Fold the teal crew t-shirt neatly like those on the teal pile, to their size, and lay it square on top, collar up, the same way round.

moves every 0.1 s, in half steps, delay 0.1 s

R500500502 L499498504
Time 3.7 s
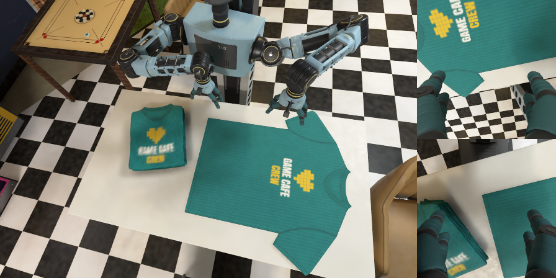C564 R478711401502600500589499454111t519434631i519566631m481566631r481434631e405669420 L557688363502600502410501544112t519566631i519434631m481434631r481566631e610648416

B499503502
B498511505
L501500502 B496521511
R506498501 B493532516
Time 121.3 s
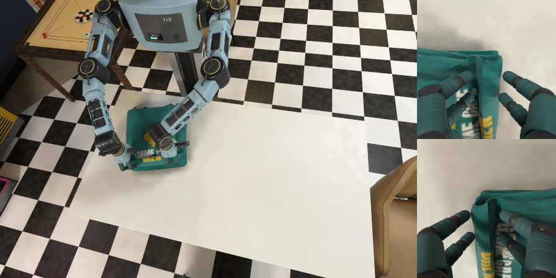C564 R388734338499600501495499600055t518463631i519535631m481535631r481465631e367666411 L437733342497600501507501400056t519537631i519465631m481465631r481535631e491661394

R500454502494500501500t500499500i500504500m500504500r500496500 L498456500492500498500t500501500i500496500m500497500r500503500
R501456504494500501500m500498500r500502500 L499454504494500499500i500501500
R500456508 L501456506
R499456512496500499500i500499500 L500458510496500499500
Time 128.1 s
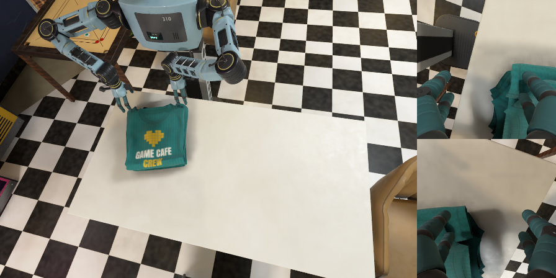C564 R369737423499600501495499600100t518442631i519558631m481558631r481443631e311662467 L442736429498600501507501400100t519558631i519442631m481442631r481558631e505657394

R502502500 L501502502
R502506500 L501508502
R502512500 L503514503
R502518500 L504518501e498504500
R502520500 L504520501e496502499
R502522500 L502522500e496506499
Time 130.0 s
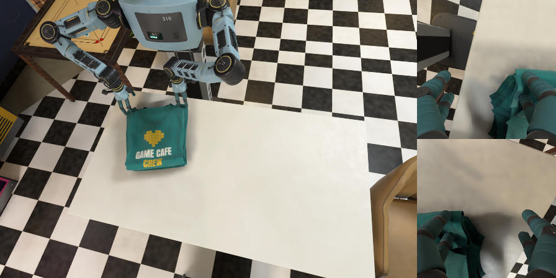C564 R369743423500600500495500600100t518442631i519558631m481558631r481442631e312664466 L442742429497600500507500400100t519558631i519442631m481442631r481558631e504660394

R513502505r500500501 L487502503
R517502508 L483502504
R519502508 L482502506r500498501
R518502510502498500500 L482502506
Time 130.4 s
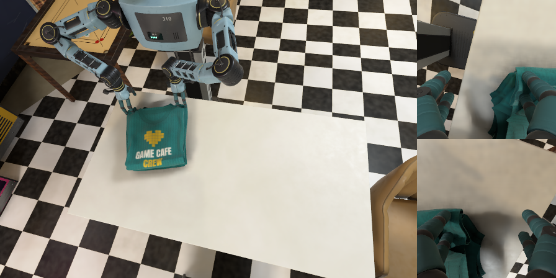C564 R371743423499600500495500600100t518442631i519558631m481558631r481439631e312664465 L440742429498600500508500400100t519558631i519442631m481442631r481560630e501660394

R520502511r500503501 L482502506
R520502511r500504501 L482502506r500496501
R518502510r500505501 L482502508r500495502
R516502510r500506501 L484502507
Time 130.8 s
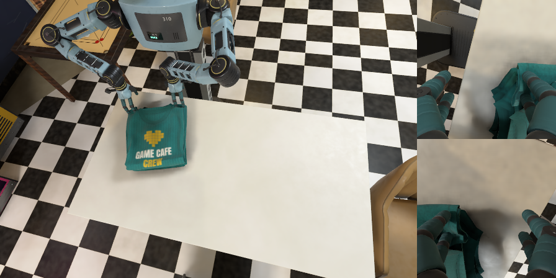C564 R374743425499600500495500600100t518442631i519558631m481558631r481439631e312665463 L437742430498600500508500400100t519558631i519442631m481442631r481561630e499661394

R515502508r500507501e504500482 L486502507r500494502
R515500508r500507501 L490502508r500493502
Rr500507501 L492502506
Rr500507501 L495502505r500492502
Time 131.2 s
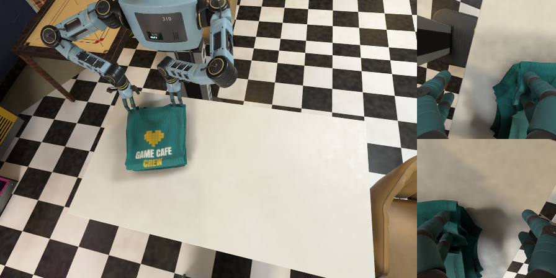C564 R375743425499600500495500600100t519442631i519558631m481558631r481441631e313665462 L435742431498600500508500400101t519559631i519442631m481442631r481560631e497662394

hold
Lt499498501
R503502503 Lr500492502
Rt500501501r500504502
hold
Lt499498500r500492501
R503500505
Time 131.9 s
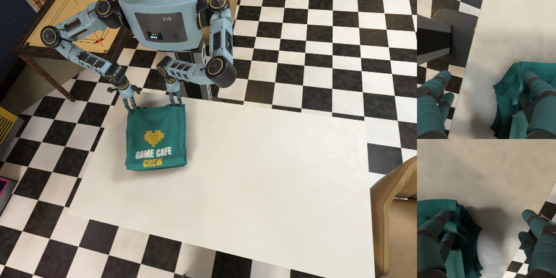C564 R376743425499600500495500600100t519442631i519558631m481558631r481443632e313665461 L435742431498600500508500400101t518558631i519442631m481442631r481558631e496662394

R503494505r500503501 L501494504r500492501
R503484505 L501484504
R501474502 L503474503
R498468501 L508466502r500496501
R488468497r500499499 L519468498t501501500r500503500
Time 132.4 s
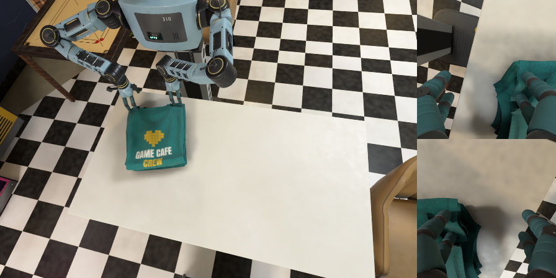C564 R376740426499600501495499600099t519442632i519558631m481558631r481445632e313664462 L435739431498600501508501400099t518557631i519442631m481442631r481552632e497660394

R477474495t500500499r500497499 L528472494r500506499
R471484491 L534484494
R471494491 L534494494
R477502493 L530502497
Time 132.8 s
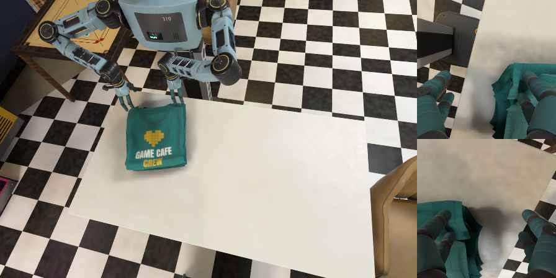C564 R372737424499600501495499600099t519443631i519558631m481558631r481443631e311662465 L439736430497600501507501400100t519558631i519442631m481442631r481557631e502658394

R483504494 L523506497
R491504496 L516506500r500501500
hold
hold
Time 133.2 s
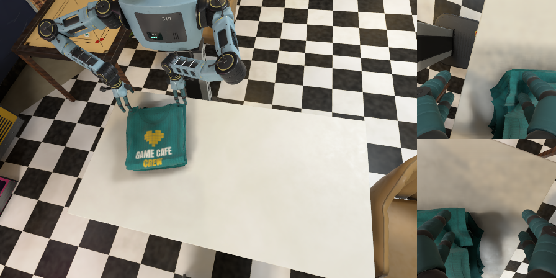C564 R370738423499600501495499600099t519442631i519558631m481558631r481443631e311662467 L442736429497600501507501400100t519558631i519442631m481442631r481558631e505658394

hold
R501500502 L502500500
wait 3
R500508502 L502510500
R500516502 L504520501e496502499
R498524501 L504526501e492506500
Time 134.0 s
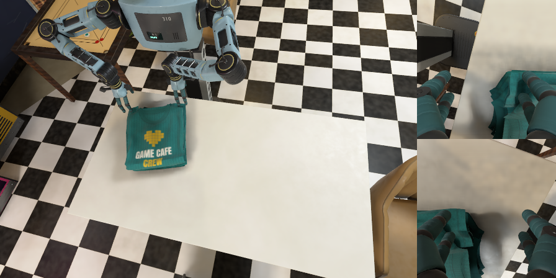C564 R369738423499600501495499600099t519442631i519558631m481558631r481443631e311662467 L442737429498600501508501400100t519558631i519442631m481442631r481558631e505658394

R498526500 L504528501e494510501
R498524500 L503524503
R500520500 L503518503
R504512501 L501512502
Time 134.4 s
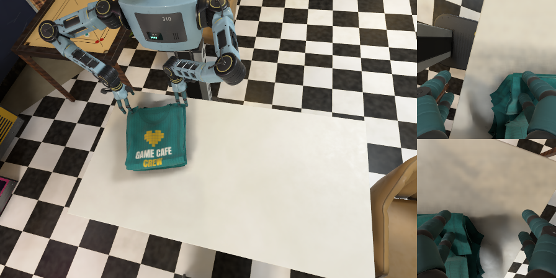C564 R369742423499600501495499600099t519442631i519558631m481558631r481443631e312663466 L442741429498600501507501400100t519558631i519442631m481442631r481558631e504660394

R507506504 L499506504
R511504505 L493504504
R516502504r500499500 L489504504
R519502505 L485502505r500498501
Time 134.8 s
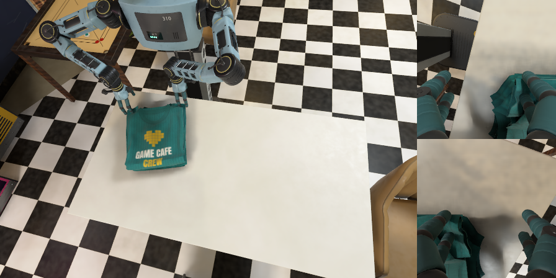C564 R370743423499600500495500600099t519442631i519558631m481558631r481442631e312663465 L442742430498600500508500400100t519558631i519442631m481442631r481560630e503660394

R521500507 L480502506r500497501
R522500509 L478502507
R524500510r500502500 L478502507r500496501
R524500510 L478500507r500495501
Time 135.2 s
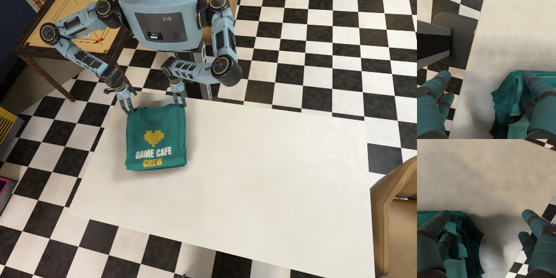C564 R372743424499600500495500600099t519442631i519558631m481558631r481440631e312664463 L439742430498600500508500400100t519558631i519442631m481442631r481561630e500661394

R522500511r500503501 L478500507r500494502
R520500511 L478500505
R518500510r500504501 L482500506r500494502
L486500505r500493502
